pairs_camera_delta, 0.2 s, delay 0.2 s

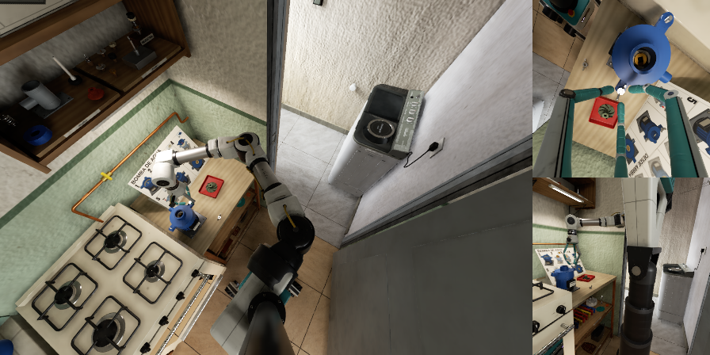R -410 124 1064, 0 45 89, -88 -42 21, 32, tips 0 -23 199, 20 11 199, -20 11 199. Base. Camera 1987, 0 -46 -89

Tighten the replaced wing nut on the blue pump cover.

position x=+0 y=+10 z=+20 rotation rx=+0.0 ry=-0.8 rz=-1.6 grip=+1 thumb thumb_x=+0 thumb_y=+0 thumb_z=+0 index index_x=+0 index_y=+0 index_z=+0 middle middle_x=+0 middle_y=+0 middle_z=+0 | base forward=+0 left=+0 turn_left=+0.0
